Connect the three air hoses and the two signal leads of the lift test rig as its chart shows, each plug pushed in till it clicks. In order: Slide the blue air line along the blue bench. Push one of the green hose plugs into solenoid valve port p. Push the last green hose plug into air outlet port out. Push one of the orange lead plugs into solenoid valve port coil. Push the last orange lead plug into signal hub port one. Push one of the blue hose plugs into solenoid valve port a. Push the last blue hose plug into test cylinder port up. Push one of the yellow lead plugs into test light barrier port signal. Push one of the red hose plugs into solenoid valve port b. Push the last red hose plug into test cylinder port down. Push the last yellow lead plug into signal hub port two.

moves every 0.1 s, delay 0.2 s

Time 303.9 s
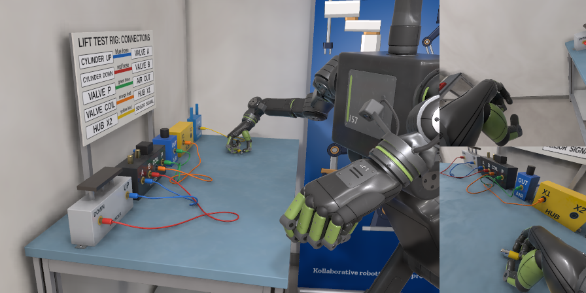C517 R520625631511591459403500474009t518530606i518564607m506543574r490540566l478539559e587572606 L530573371481597515594514530011t517472606i517434608m507456574r490460566l479461560e636535354

Rt499504501i500496501
hold
R500503499i500496501
Rt499503500i500495500
Ri500495500
Rt499498500i500499500
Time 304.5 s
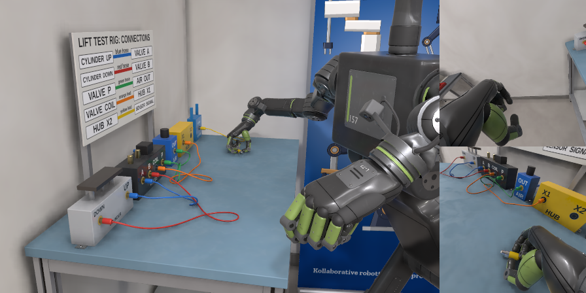C517 R520625631511591459403500474004t518533606i518561608m506543574r490540566l478539559e587572606 L530573371481597515594514530011t517472606i517434608m507456574r490460566l479461560e636535354

Rt500500499i501498499m500500499r500500499
R501498500t500503498i501496498m500500497r500500497l501500497
R501492500
R500486499t500504499m500500497r500500497
R500484499t500502499i500497499m500500497r500500497l500500498
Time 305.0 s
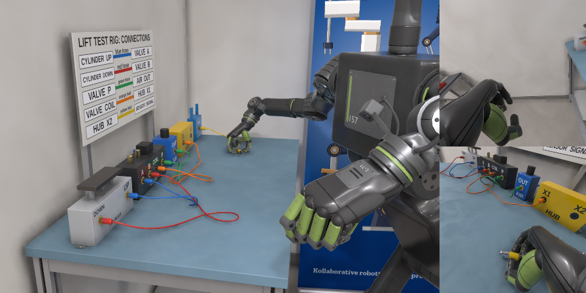C517 R520625631511591459403500474003t518533606i519559607m506543573r490540565l479539559e587572606 L529573371481597515594514530011t517472606i517434608m507456574r490460566l479461560e636535354

R500484499t500501500i500498500m500500497l500500498
R500485499m500500497r500501498l500501498
R500491499m500501498
Ri500497498
hold
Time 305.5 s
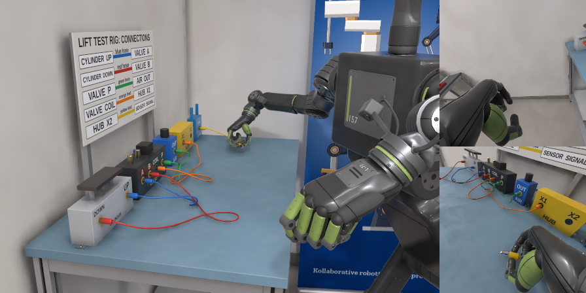C517 R520617631511591459403500474002t518534606i518559608m506543567r490541560l479540554e589570607 L529573371481597515594514530011t517472606i517434608m507456574r490460566l479461560e636535354

hold
hold
Rt500503499m500500501l500500501
R499499500500501500500t500506497i501494497l501500500
R498497500500504499500t501509495i502491495m500500499r499501498l500500499
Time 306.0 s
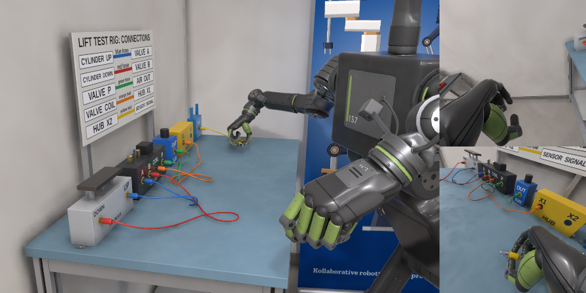C517 R520617631511591459403500474003t518533606i518558608m506544567r490541560l479540554e589570607 L529573371481597515594514530011t517472606i517434608m507456574r490460566l479461560e636535354

R497495501501507499500m500500497l500501498
R496492502501512498500t501509496r500501497e512497500
R495490503501516497500m500501497l500501498
R494490504501518496500r500501498
R494490504501518496500e509506495
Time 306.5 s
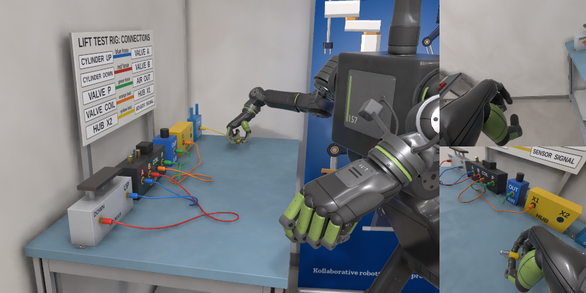C517 R518614632507591458401503491002t518534606i519558607m506544564r490542557l478541552e593569607 L529573371481597515594514530011t517472606i517434608m507456574r490460566l479461560e636535354

R493489504500518497500e507507495
R492489504500518497500
R492490504500518496500r500501499l500500499e506500499
R493490503500518496500e503506497
R494490504500519497500i501492496e502506497
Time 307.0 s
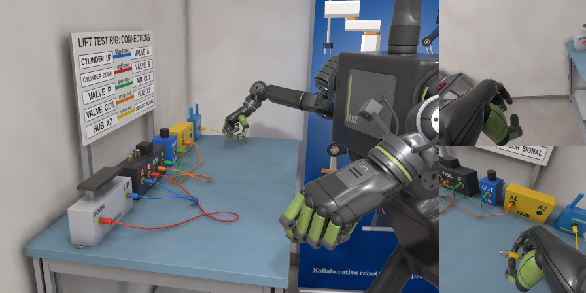C517 R514609635499591458404510524002t518534606i519558607m506545563r490543556l478542551e597570605 L529573371481597515594514530011t517472606i517434608m507456574r490460566l479461560e636535354

R493491504499519497500t501510495i501491496
R492493504499518496500t501509496
R491496504499518496500
R490499505498518497500
R490501505498518497500e494503500
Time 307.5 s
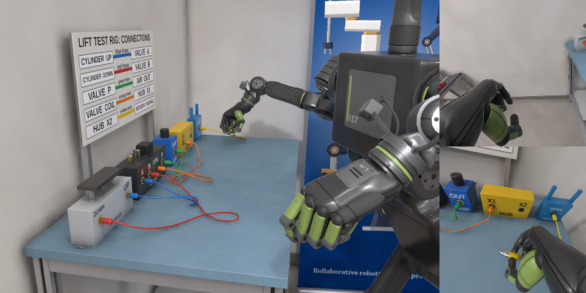C517 R510605637491590458418517555002t518534606i518558608m506545563r490543556l478542551e598571605 L529573371481597515594514530011t517472606i517434608m507456574r490460566l479461560e636535354

R490502505498518497500e490508498
R490502506498519497500e490506499
R490503506498519497500
R490503506497518497500
R490502505497518498500
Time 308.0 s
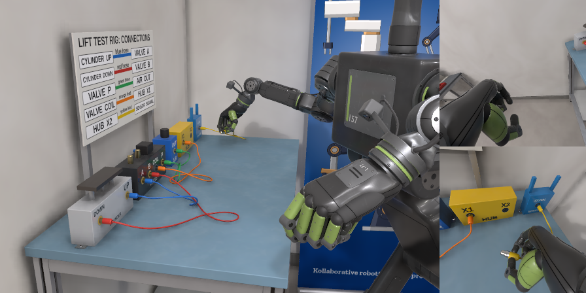C517 R504607641481589459443524579002t518534606i518557608m506545563r490543556l478542551e593573605 L529573371481597515594514530011t517472606i517434608m507456574r490460566l479461560e636535354

R490503505497518498500
R490503505497518498500
R490503506497518498500
R490503506497519498500
R490503506497519499500
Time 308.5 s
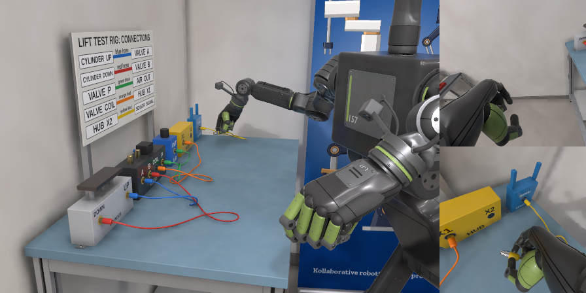C517 R499609644472588461469530590002t518534606i518557608m506545563r490543556l478542551e589572606 L529573371481597515594514530011t517472606i517434608m507456574r490460566l479461560e636535354

R490502505497518499500
R490503504497518499500e486494503
R489502504496518500500e486493503
R488503505496518500500
R484504506497517500500
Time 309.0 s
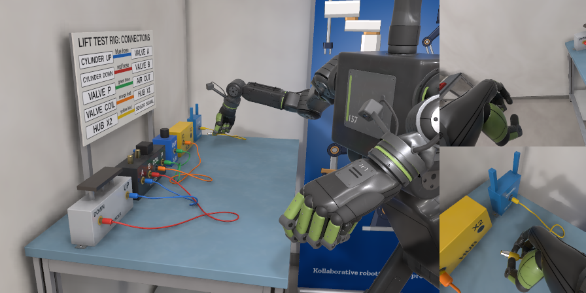C517 R493611647461586467502536593002t518534606i518557608m506545563r490543556l478542551e582571607 L529573371481597515594514530011t517472606i517434608m507456574r490460566l479461560e636535354

R478505506497515500500
R476505505498511500500
R479503504499508500500t502511494i502490495
R487501503t502514493i502488493
Rt503516491i503486492
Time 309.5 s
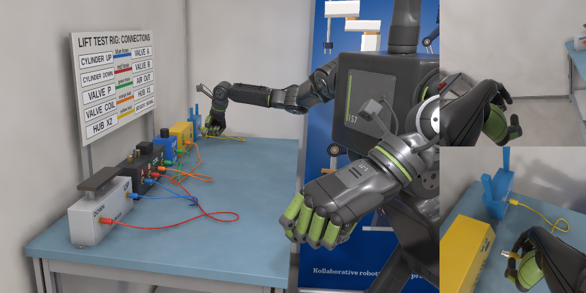C517 R482614651453584474527542587002t518534606i518557608m506545563r490543556l478542551e567565608 L529573371481597515594514530011t517472606i517434608m507456574r490460566l479461560e636535354

Rt502515492i503487493
Rt502510495i502491495m500500499
Rt501509496i502492496
hold
R499498499
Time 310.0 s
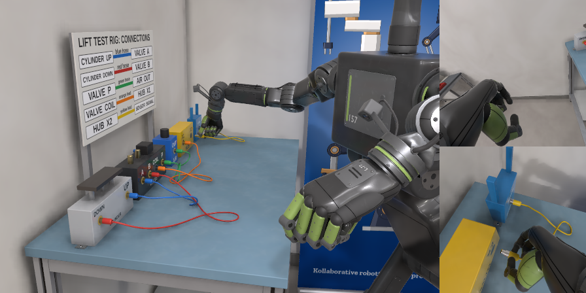C517 R481614651452584475528542586002t519535606i519557608m506545562r490543556l478542551e566565608 L529573371481597515594514530011t517472606i517434608m507456574r490460566l479461560e636535354

R498498500500498500500
R497498500500497500500
R496498501500497500500
R495498501500497501500
R495498500
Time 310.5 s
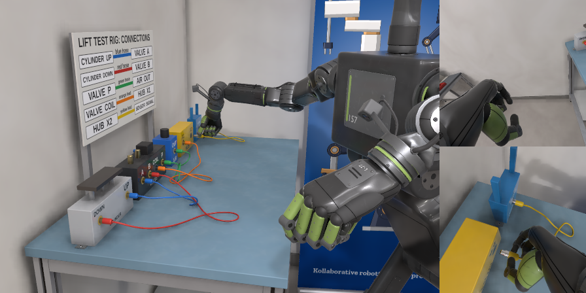C517 R479614652453584473525542587002t519534606i520558608m506545562r490543556l478542551e564564608 L529573371481597515594514530011t517472606i517434608m507456574r490460566l479461560e636535354

R495499500500499500500
R495498501
R495499501
R495499500
R496498500
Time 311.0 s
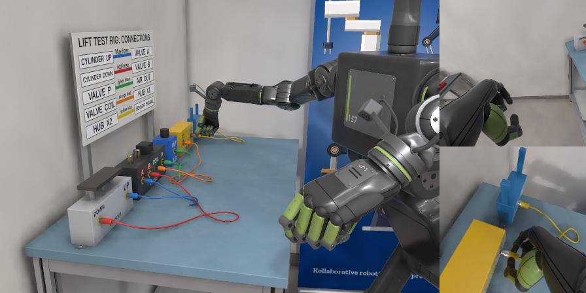C517 R476614652454584472523542588002t519535606i520558608m506545562r490543556l478542551e562563607 L529573371481597515594514530011t517472606i517434608m507456574r490460566l479461560e636535354

Rt501511494i501490494m500500501
Rt502513492i501488493
Rt502515491i502486492
Rt503517490i503485491
Rt503519488i504483489
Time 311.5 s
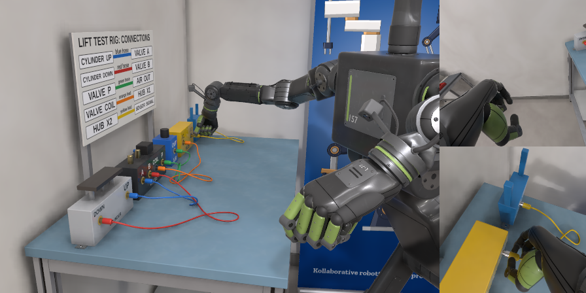C517 R476614653454584472523542588001t518535606i518557607m506545563r490543556l478542551e560562607 L529573371481597515594514530011t517472606i517434608m507456574r490460566l479461560e636535354

Rt503520488i504482489
R498499499
R496499500
R494499501
R493499501
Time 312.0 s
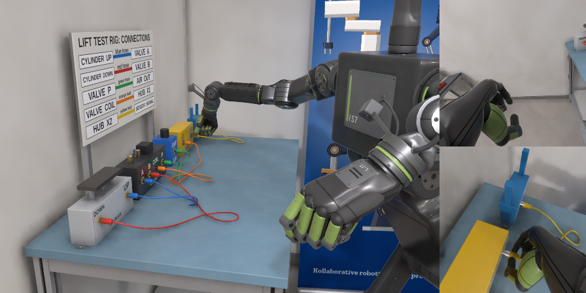C517 R475614652454584472523542588001t518535606i518557608m506545563r490543556l478542551e560562607 L529573371481597515594514530011t517472606i517434608m507456574r490460566l479461560e636535354

R492498501
R491498501
R492499501
hold
R496498500e499497501
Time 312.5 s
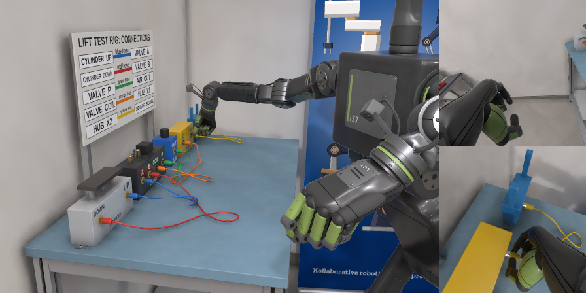C517 R473614653454584472523542588001t517535606i518557608m506545563r490543556l478542551e557561606 L530573371481597515594514530011t517472606i517434608m507456574r490460566l479461560e636535354

R498498500e502496502
R500499499
R501499498
R502499498
hold
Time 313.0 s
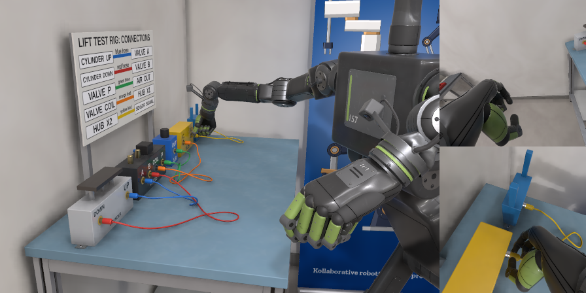C517 R474614653453584472523542588001t517535606i518557608m506545563r490543556l478542551e558560607 L529573371481597515594514530011t517472606i517434608m507456574r490460566l479461560e636535354

Rt504518489i504484490
Rt503514492i502488493m500500499
Rt503509495i502492496r500501499l500501499
Rt502509495r500500499
Rt501511494i498488493l501500500
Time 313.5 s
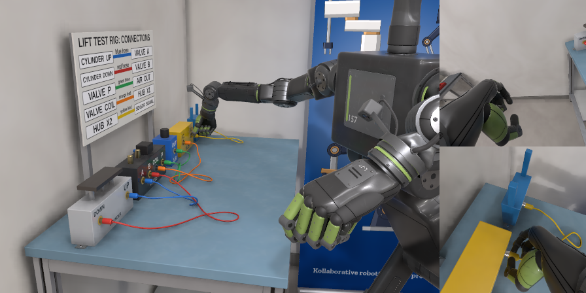C517 R474614653454584472523542588002t520535606i523558609m506545562r490543555l478542550e559560607 L529573371481597515594514530011t517472606i517434608m507456574r490460566l479461560e636535354

Rt501510495i499490494
Rt501507497i499493496l500500501
Rt500502499i498497498l499500500
Rt500499500i501501500
Rt500497500i501503500
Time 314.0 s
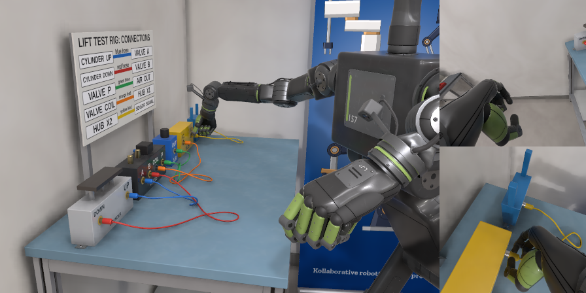C517 R474614653453584472523542588002t519535606i518558608m506545562r490543555l478542550e559560607 L529573371481597515594514530011t517472606i517434608m507456574r490460566l479461560e636535354

Rt501495500i501505500
Rt500493502i500508500m500499505r500497503l501499503
Rt499496500i499506500m500498507r500498506l502497504
Rt498499500i498503500m500498508r500497506l501499504
Ri498500500m500500506r500499506l501499505
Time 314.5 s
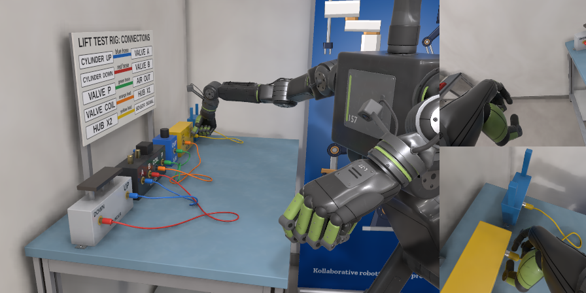C517 R474614653454584472523542588013t519527607i519566608m506544566r490541558l478541552e559560607 L529573371481597515594514530011t517472606i517434608m507456574r490460566l479461560e636535354

Rm500501505l501499504
R501497500r500501503l501499504
R504491502m500500502r500500502
R509484504r500500502l500500502
R515478505501500500500
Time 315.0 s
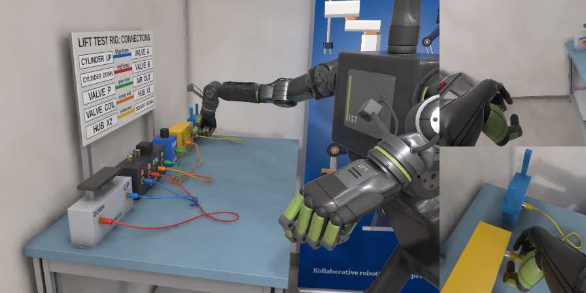C517 R475613653454584472523542588012t517528607i517566608m506544573r490540564l479539558e559560607 L529573371481597515594514530011t517472606i517434608m507456574r490460566l479461560e636535354

R519475506
R520476505501500500500
R517481504502499499500
R510489502
hold
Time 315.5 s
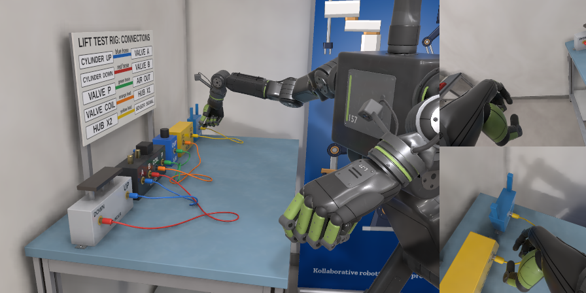C517 R484602656454585473523540589012t517528607i517566608m506543574r490540566l479539560e567561609 L529573371481597515594514530011t517472606i517434608m507456574r490460566l479461560e636535354

hold
hold
R503495492501498500500t499494500i499505500
R507491484503494499500t498488502i498514502
R511487474505490498500
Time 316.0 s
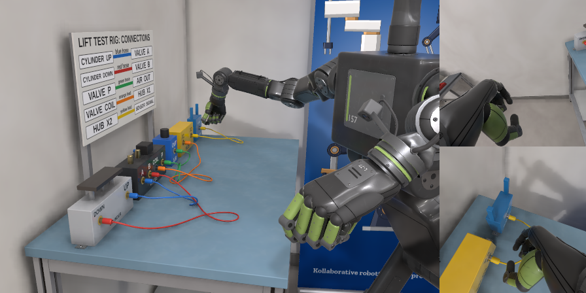C517 R484600655455585474522539589013t517527607i517567608m506543574r490540566l479539560e568562609 L529573371481597515594514530011t517472606i517434608m507456574r490460566l479461560e636535354

R514482466506487497500t499490502
R516480462507485497500e522508500
R516480461507484497500
R516479459507484497500
R516478459507484498500
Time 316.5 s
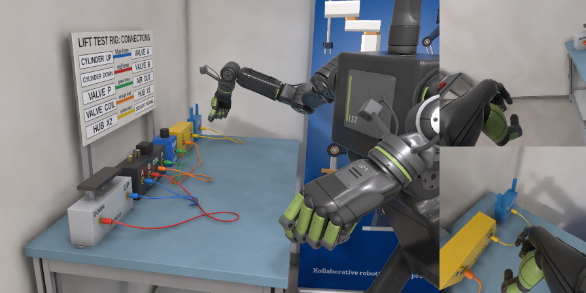C517 R492592638465590475501527596033t516513609i515580610m506543574r490540566l479539560e579567608 L529574371481597515594514530011t517472606i517434608m507456574r490460566l479461560e636535354

R516480461507484498500
R515482463507485498500e513501499
R512485470505488499500e510498500
R508489479503491499500
R503494488
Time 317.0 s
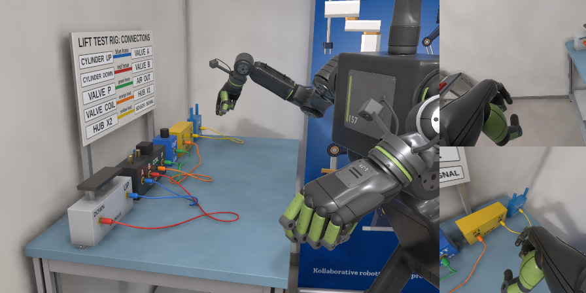C517 R500583620473594479478515596034t516513609i515580610m506543574r490540566l479539560e586569607 L529573371481597515594514530011t517472606i517434608m507456574r490460566l479461560e636535354

hold
R499499500500499500500
R500499500
hold
hold
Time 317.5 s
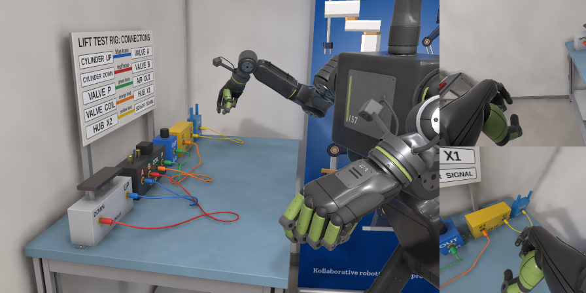C517 R501581616475595479472514595034t516513609i515580610m506543574r490540566l479539560e587569607 L529573371481597515594514530011t517472606i517434608m507456574r490460566l479461560e636535354

hold
hold
hold
hold
hold
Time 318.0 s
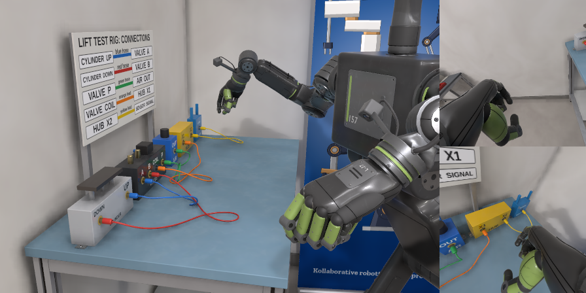C517 R501581616475595479472514595034t516513609i515580610m506543574r490540566l479539560e587569607 L529573371481597515594514530011t517472606i517434608m507456574r490460566l479461560e636535354

hold
hold
hold
hold
hold
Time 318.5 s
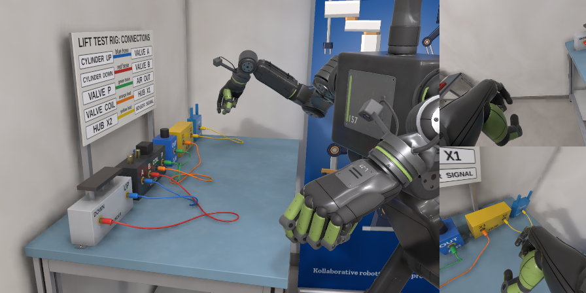C517 R501581616475595479472514595034t516513609i515580610m506543574r490540566l479539560e587569607 L529573371481597515594514530011t517472606i517434608m507456574r490460566l479461560e636535354

done
